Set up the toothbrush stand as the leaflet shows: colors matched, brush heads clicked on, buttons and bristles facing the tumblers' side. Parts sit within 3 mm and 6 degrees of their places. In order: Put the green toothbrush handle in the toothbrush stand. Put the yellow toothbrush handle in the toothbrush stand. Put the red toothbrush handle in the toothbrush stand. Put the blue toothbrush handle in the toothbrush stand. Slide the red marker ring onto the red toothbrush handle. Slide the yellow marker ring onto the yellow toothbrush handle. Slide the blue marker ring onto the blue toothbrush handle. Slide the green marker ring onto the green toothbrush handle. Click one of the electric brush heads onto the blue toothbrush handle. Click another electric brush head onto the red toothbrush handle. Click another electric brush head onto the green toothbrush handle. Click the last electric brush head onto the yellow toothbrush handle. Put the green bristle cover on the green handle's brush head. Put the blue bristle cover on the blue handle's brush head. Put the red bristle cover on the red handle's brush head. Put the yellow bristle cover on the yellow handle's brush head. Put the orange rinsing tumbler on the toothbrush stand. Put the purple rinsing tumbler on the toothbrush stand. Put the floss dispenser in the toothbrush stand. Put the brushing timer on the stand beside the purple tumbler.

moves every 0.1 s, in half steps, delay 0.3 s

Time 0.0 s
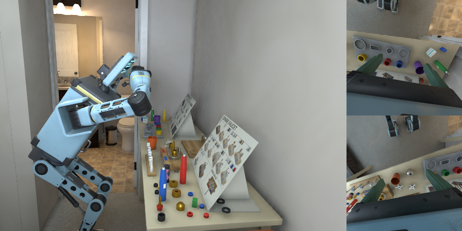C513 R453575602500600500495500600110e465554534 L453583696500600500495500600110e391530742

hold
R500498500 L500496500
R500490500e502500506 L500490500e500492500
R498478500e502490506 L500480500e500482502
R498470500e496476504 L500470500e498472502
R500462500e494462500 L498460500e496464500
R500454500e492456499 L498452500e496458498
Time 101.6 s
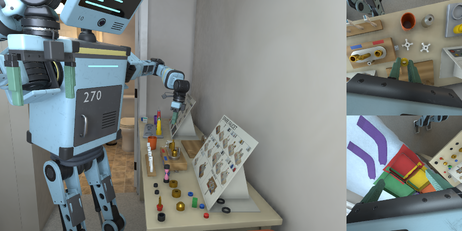C513 R437525374500600500545500589110e368505369 L507589585484599504523500597020e471508640

L461500602500480504500e421456508
L457500602502482504500e427458501
L456502600502482504500e434466497
L457498597500482504500
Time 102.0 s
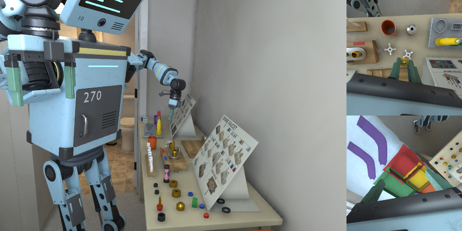C513 R437525374501600500545500589110e368505369 L500589607481598501508500600020e454498643

L455498598500482504500
L456500596502482504500
L463498583501482502500
L472502565499486503500
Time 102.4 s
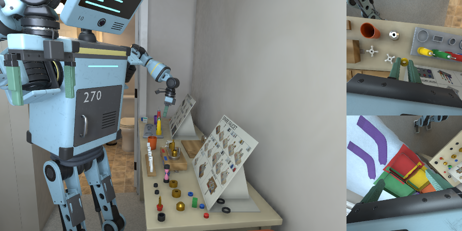C513 R437525374500600500545500589110e368505369 L490589628478597499495500600020e441491642

L481514543501492502500
L489524523e500514504
L496518511
L501506502500500500500
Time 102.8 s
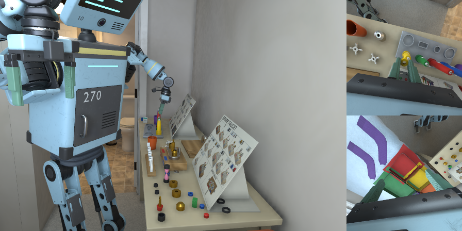C513 R437525374500600500545500589110e368505369 L484589642477597496485500599020e436490641

hold
hold
L500500500
hold
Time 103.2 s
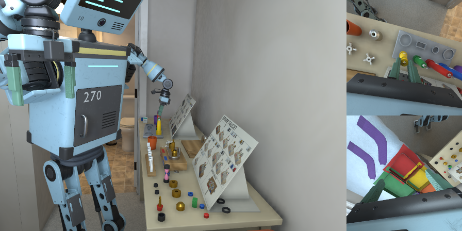C513 R437525374500600500545500589110e368505369 L484592644476597497484500599020e436492642

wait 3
L502506504
L504512504
L504518503
L501520502
L501522502
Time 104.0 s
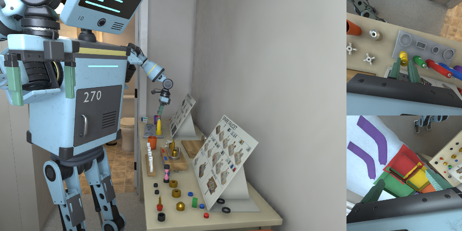C513 R437525374500600500545500589110e368505369 L484593644476597497484500599020e437492642

L504520500
L503516501
L501510502
L497506499
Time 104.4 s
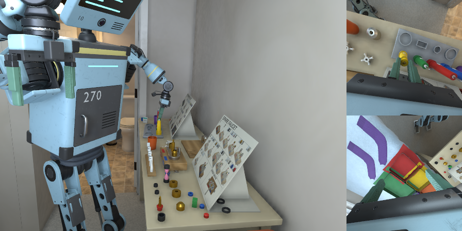C513 R437525374500600500545500589110e368505369 L484598645476597496484500599020e439494643

L495504498501500497500
L496504500502500486500
L498504501503500474500
L500508500504500469500
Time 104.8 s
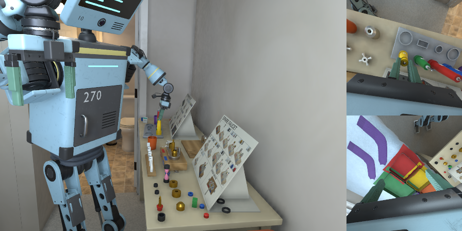C513 R437525374500600500545500589110e368505369 L484599645477597497484500599020e439494643

L500510500504500469500
L500512500503500479500
hold
hold
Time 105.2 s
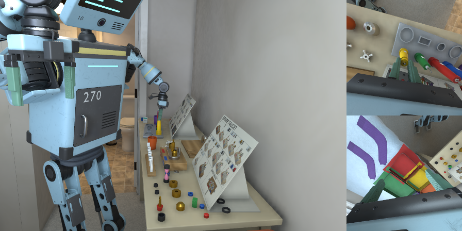C513 R437526373500600500545500589110e368505369 L484599645494600500484500599020e429492642

hold
hold
hold
L500504500
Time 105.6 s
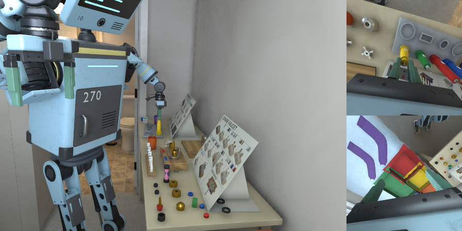C513 R437526373500600500545500589110e368505369 L484599645501600500484500599020e428492641

L500498500499500503500
L500494500498500514500
L500494500496500527500e538508508
L501496502494500532500
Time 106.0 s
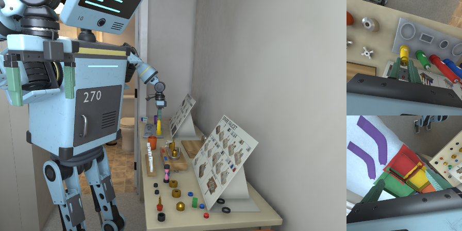C513 R437526374500600500545500589110e368505369 L484599645500600500484500599020e428491641

L503498501495500530500
L500498500498500519500
L500500500499500507500
hold
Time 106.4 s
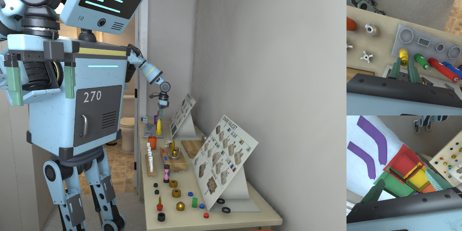C513 R437525374500600500545500589110e368505369 L484598645480598497484500599020e437494643

hold
L500500500
hold
hold
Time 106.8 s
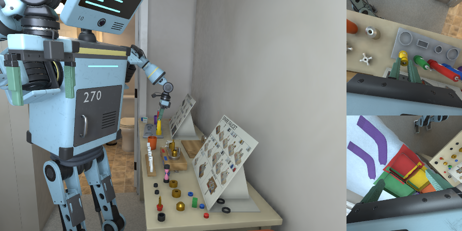C513 R437525374500600500545500589110e368505369 L484598645477597496484500599020e439494643

hold
L500502500501500497500
L503506501503500496500
L498506501
L496504500501500497500
L496502500502500486500
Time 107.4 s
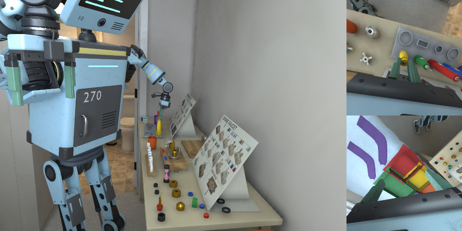C513 R437525374500600500545500589110e368505369 L484599645478597497484500599020e439494643

L498504501504500473500
L500504500506500468500
L502506499504500469500
L502504499502500481500
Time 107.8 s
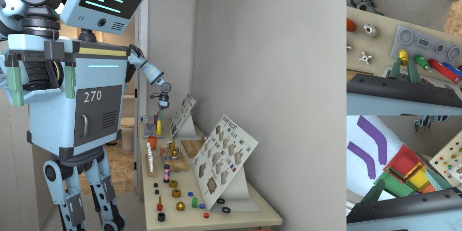C513 R437525374500600500545500589110e368505369 L484600645488599499484499599020e434493642

hold
hold
hold
hold
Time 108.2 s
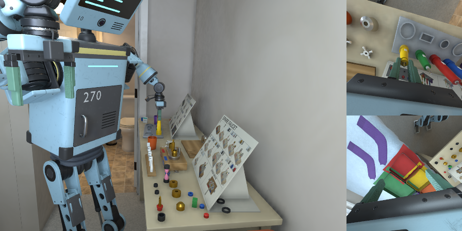C513 R437525374500600500545500589110e368505369 L484600645503600501484499599020e427492641

L500504500
L500506500500500500515
L502504499500500500514
hold
L500500500
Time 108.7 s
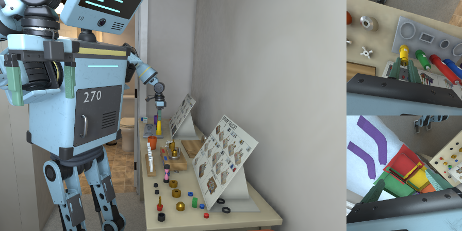C513 R437525374500600500545500589110e368505369 L484601645503600501484500599020e428492641

hold
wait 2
L502476495500500500507
L504452485
L511438459499498503500e483474488
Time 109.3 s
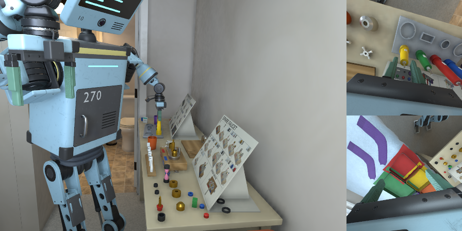C513 R437525374500600500545500589110e368505369 L484601645503600501484500599034e428492641

L521436434500496504500
L531444415500496504500
L539456407498496505500
L545476402496496506500
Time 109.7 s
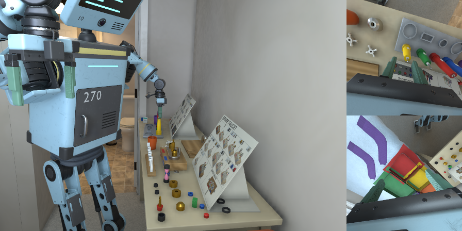C513 R437525374500600500545500589110e368505369 L486591639502600501483500599041e425487639

L548492400498496505500e572522515
L548500400498496505500
L547500398498496505500
L542500396
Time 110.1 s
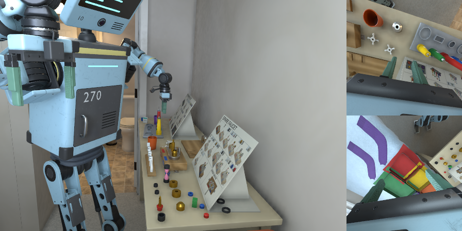C513 R437526374500600500545500589110e368505369 L493583621498600500480499598041e433485639

L539498394497498504500
L534498394497496504500
L531500393498496505500
L529502392498496505500
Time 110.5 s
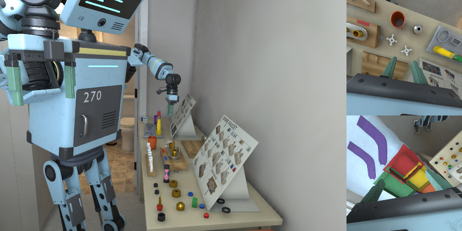C513 R437525374500600500545500589110e368505369 L504583597494600500478499598041e457495642

L527502393498496505500
L522502393498496505500
L520502392498496505500
L519502390498494505500e590578430
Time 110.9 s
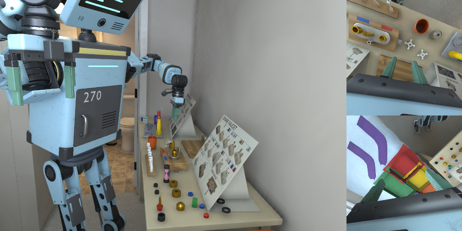C513 R437525374500600500545500589110e368505369 L510583573490600498475499597041e479512637

L517502386497494504500
L515500387497496504500
L513498388498498505500
L512498389498496505500
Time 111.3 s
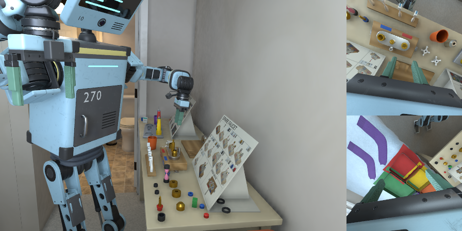C513 R437525374500600500545500589110e368505369 L514583553486599497472499596041e494526627

L511500387497496504500
L511500387497496504500
L511500387497496504500
L512506389496496506500e530514398
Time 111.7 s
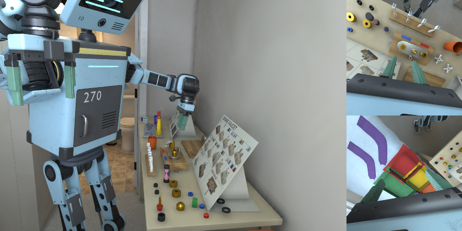C513 R437525374500600500545500589110e369506369 L517583526483598495468499595041e512540600

L513514391496496506500
L515530396497496504500
L516548403497496504500
L516564411497496504500
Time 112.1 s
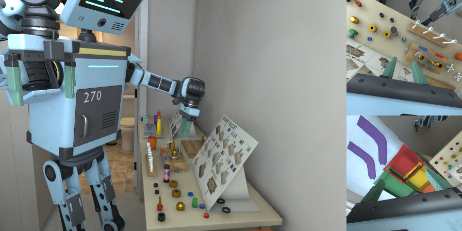C513 R437525374500600500545500589110e368505369 L519583504479598493466499594041e517543583

L514574421497496504500
L517582427496496502500
L518584428495496503500
L517586431496494504500
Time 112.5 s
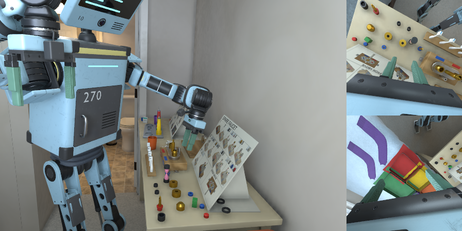C513 R437526374500600500545500589110e368505369 L522592483476597492464499593041e518548562

L517584436497494504500
L514572453
L509556473
L504532491
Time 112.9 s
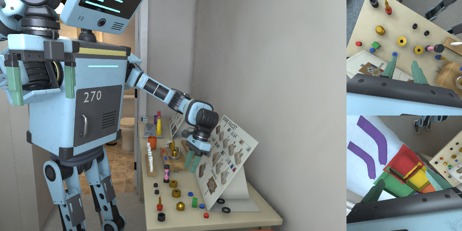C513 R437525374500600500545500589110e368505369 L526612465472595489460499592041e512555541

L502512499
hold
hold
hold
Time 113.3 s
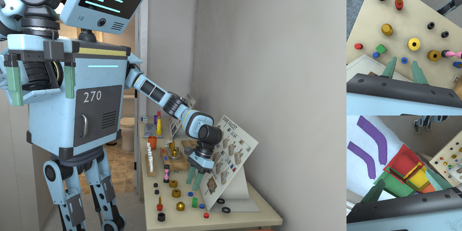C513 R437525374500600500545500589110e368505369 L527622460472595488459499591041e509556535

L499518503498500501500
L496536504
L496540504
L498532501
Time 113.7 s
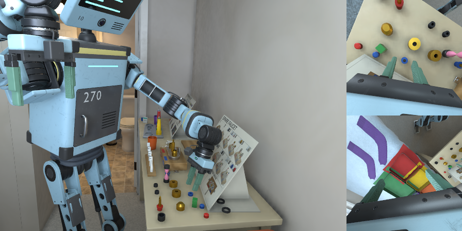C513 R437525374500600500545500589110e368505369 L527623460472595487459500591041e508557535

L502518499
hold
hold
L500500500500500500460
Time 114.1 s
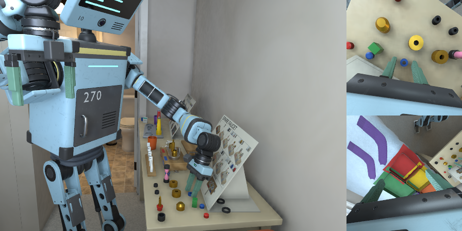C513 R437525374500600500545500589110e368505369 L526630461472595487459500591041e506560534

hold
hold
hold
hold
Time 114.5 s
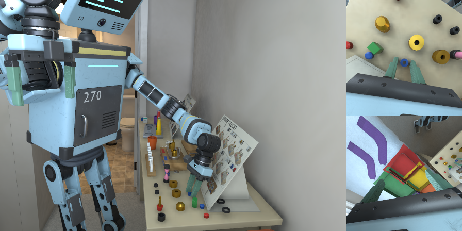C513 R437525374500600500545500589110e368505369 L527630461472595487459500591025e506559534

hold
L496480502e511490513
L489458505e520486526
L481434512
L470422515
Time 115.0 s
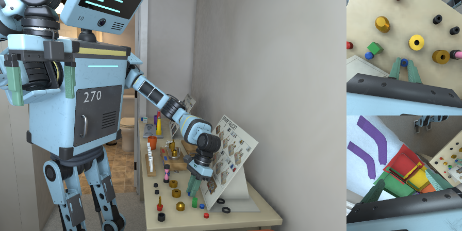C513 R437525374500600500545500589110e368505369 L526630461472595487459500591020e506559534

L466412517
L464408518
L465408520
L464408518e520470526
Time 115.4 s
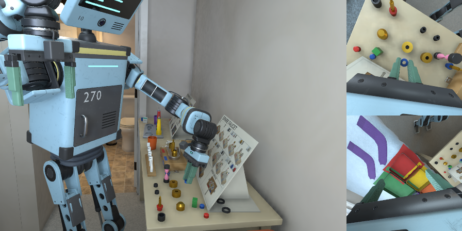C513 R437525374500600500545500589110e368505369 L522615463472595487459501591020e511557542

L463412516
L466416517
L473434513
L482454509
